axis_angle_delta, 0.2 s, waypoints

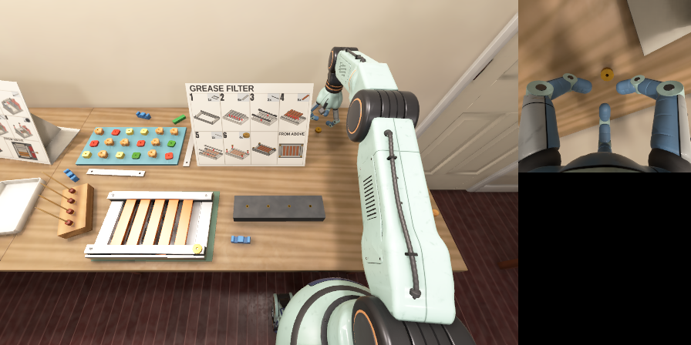R 696 -51 69, 0 0 -100, 86 50 0, 38, tips 0 -28 132, 23 13 132, -23 13 132. Base. Head 0 57. Camera 38 210 696, 54 0 -84, 0 -100 0

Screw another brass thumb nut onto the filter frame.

position: 0.1 0.1 -1.2; gripper: 4.2; thumb: 0.0 -0.1 0.0; index: 0.2 0.1 0.1; middle: -0.2 0.1 0.1
base: 0.0 0.0 0.0
